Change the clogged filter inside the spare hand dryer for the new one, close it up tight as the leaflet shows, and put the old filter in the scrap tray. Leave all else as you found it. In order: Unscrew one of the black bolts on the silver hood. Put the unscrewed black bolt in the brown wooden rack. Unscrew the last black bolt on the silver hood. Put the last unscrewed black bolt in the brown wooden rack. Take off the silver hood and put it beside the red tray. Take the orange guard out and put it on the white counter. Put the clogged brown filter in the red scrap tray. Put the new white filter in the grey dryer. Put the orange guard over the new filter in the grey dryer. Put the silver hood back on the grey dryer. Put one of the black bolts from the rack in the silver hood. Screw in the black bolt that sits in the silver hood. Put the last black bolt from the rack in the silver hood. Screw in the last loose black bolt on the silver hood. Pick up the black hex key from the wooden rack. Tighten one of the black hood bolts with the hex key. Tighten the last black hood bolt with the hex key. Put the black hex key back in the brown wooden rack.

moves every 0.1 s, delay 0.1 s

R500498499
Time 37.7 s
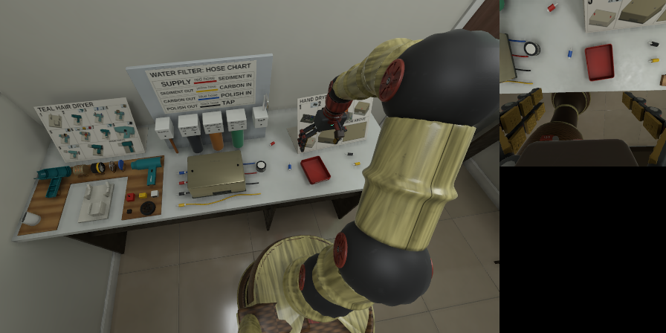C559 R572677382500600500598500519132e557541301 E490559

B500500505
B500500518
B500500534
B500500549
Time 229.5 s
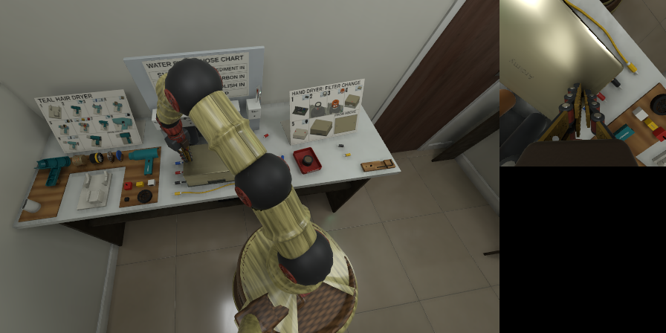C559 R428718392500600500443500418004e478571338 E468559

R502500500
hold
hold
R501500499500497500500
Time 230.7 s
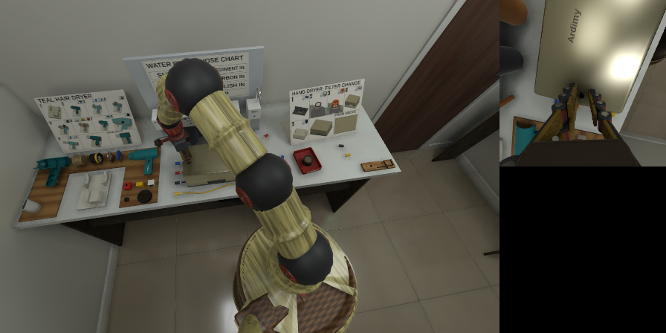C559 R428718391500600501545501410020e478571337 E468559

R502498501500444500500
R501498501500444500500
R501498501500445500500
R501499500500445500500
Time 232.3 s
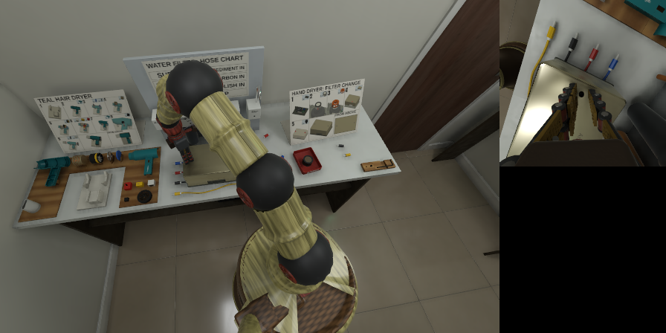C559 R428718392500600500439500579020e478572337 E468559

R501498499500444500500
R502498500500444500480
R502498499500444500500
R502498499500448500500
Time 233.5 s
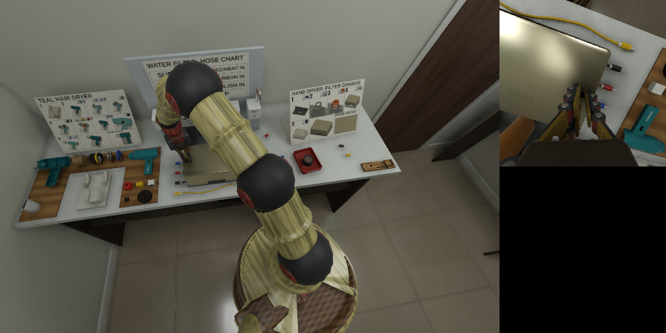C559 R428718391501600500414501449006e479572337 E468559

Re495500509
hold
hold
R502497501500524501500
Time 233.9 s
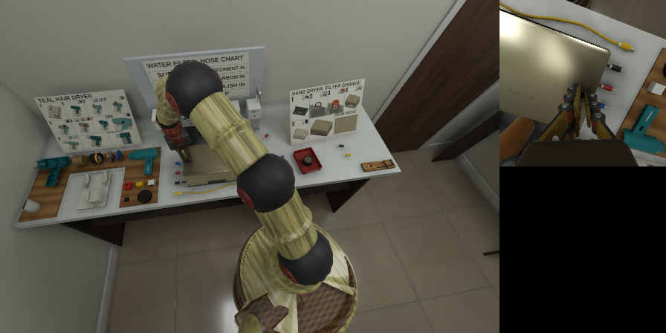C559 R428718391501600500414501449006e479572337 E468559

R502497501500547501500
R502497501500556500500
R503497501500556500500
R503497501500556500500
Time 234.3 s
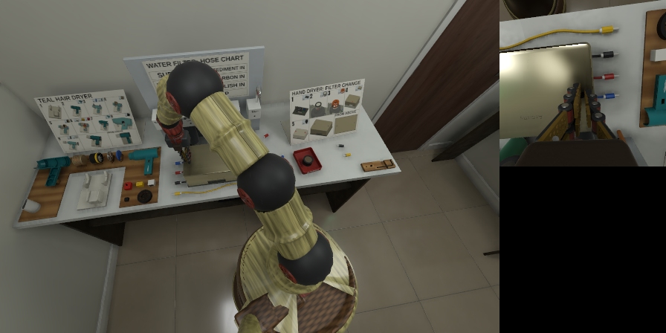C559 R428718392500600500400500501006e479572337 E468559

R503497501500557500500
R503497501500557500500
R503497500500557500500
R503497500500557500500
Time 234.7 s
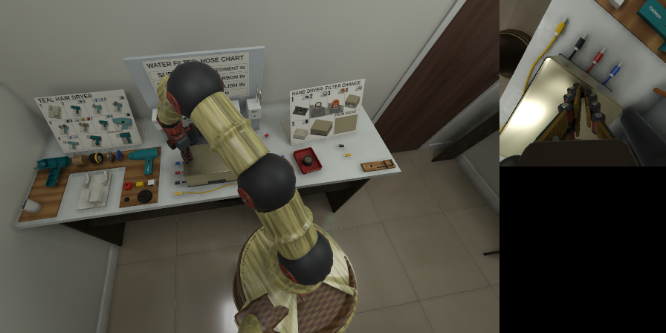C559 R428718392500600500433500574006e479572337 E468559

R503497500500557500500
R504497500500556500500
R504497500500556500500
R504497500500557500500
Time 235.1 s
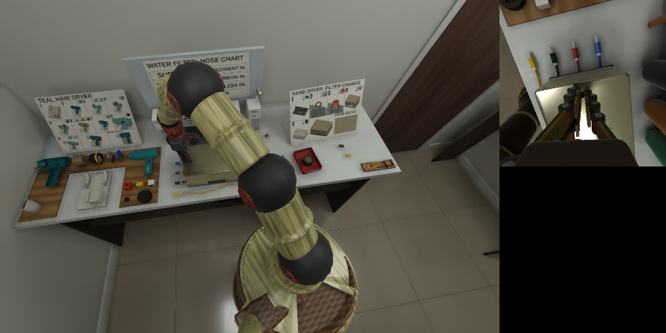C559 R428718392499600500510500599006e479572337 E468559

R504497500500557500500
R503497500500557500500
R503497500500557500500
R503497500500557500500
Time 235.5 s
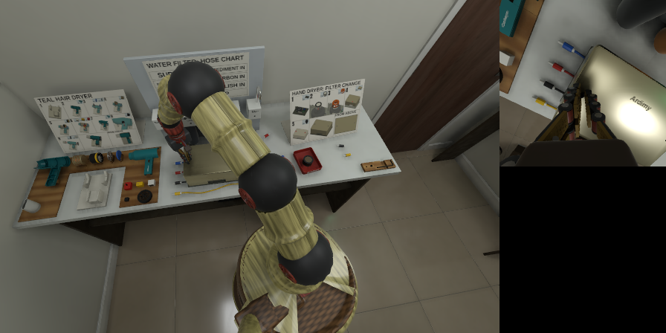C559 R429718392499600500581501559006e480572337 E468559

R503496500500557500500
R503496499500556500500
R502496499500556500500
R502496499500557500500
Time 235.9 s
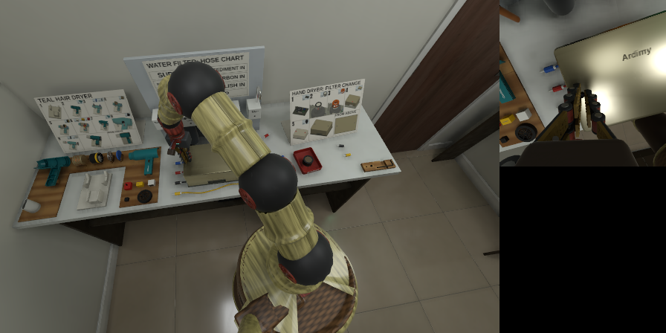C559 R429718391499600500599501490006e480572337 E468559

R502496499500557500500
R502496499500557500500
R502496499500557500500
R502496500500557500500
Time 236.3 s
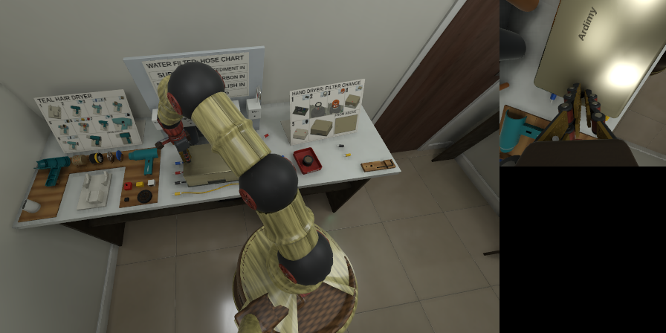C559 R428718391500600500551501414006e480572336 E468559

R502496500500557500500
R502496500500556500500
R502496500500552500514
R502496500500534500500
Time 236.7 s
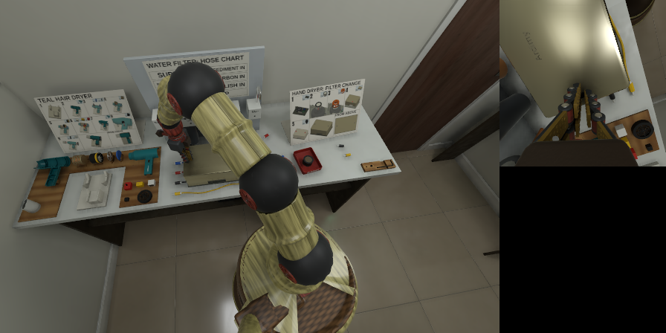C559 R428718391500600500470500405006e480572336 E468559

hold
hold
hold
hold
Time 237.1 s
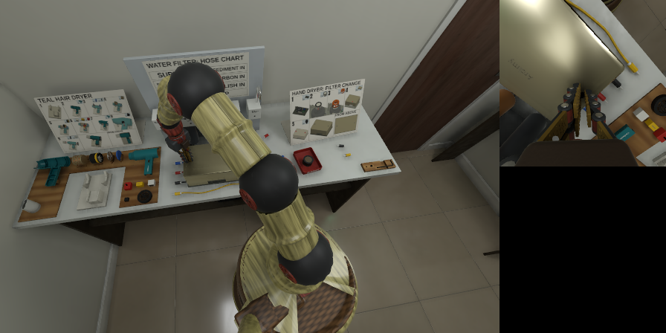C559 R428718391500600500444500417006e480572336 E468559

hold
hold
R501499500500497500500
R502499500500477500500
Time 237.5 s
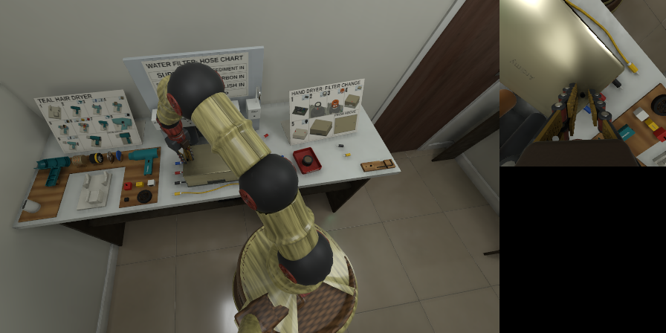C559 R428718391500600500444500417020e479573336 E468559

R503498499500456500500
R503498499500446500500
R502498499500445500500
R502498500500444500500
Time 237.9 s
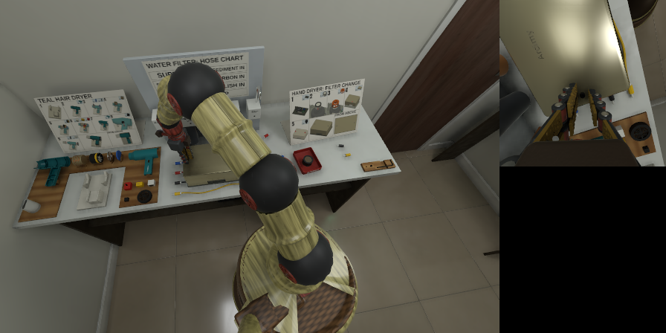C559 R428718391500600501494501400020e479573336 E468559

R502498500500444500500
R502498500500444500500
R502498500500444500500
R502498501500444500500
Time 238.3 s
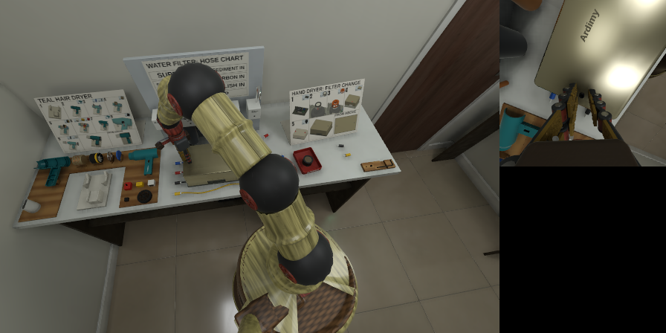C559 R428718391500600501570500429020e479573336 E468559

R502499500500445500500
R502499500500445500500
R501498500500444500500
R501498500500444500500
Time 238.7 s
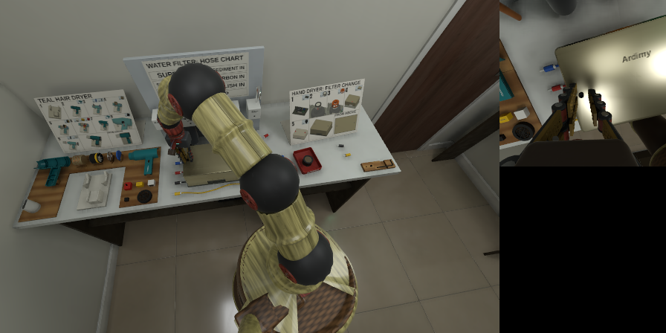C559 R429718391500600501600500493020e479573336 E468559

R501498500500444500500
R501498500500444500500
R501499500500444500500
R501499500500444500500
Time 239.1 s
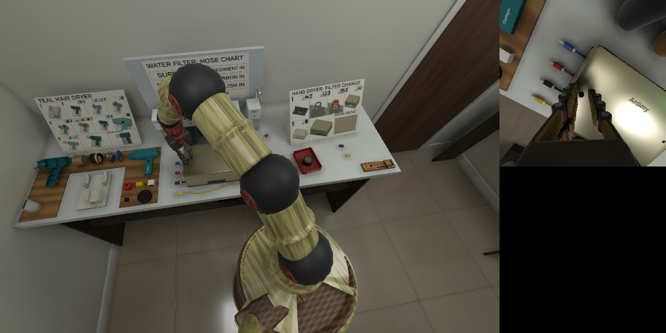C559 R428718392499600500564500577020e479573336 E468559

R501498500500444500500
R501498500500445500500
R501498499500445500500
R501499499500444500500
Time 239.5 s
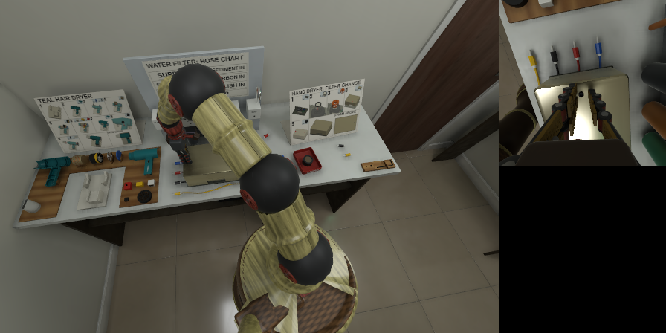C559 R428718392500600500486500599020e479573336 E468559

R501498499500444500500
R501498499500444500500
R501498498500444500500
R501498499500444500500
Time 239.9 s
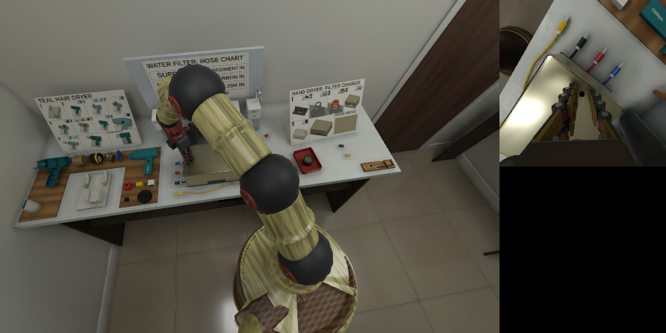C559 R428718392500600499424501564020e479574336 E468559

R501498499500444501480
R502498499500444501500
R502498499500448500500
R502498499500468500500
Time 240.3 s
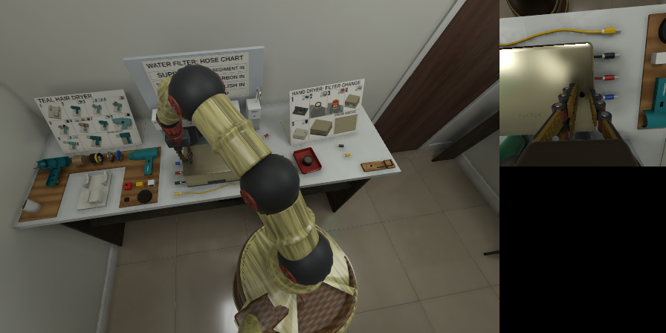C559 R428718392500600500403500476020e479574336 E468559

R501498499500489500500
Re495499506
R502498500500500500500
hold
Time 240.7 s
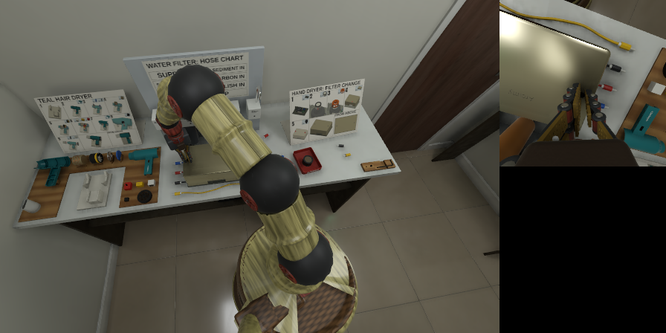C559 R428718391501600500414501449007e479573336 E468559

Re496501505
hold
hold
hold
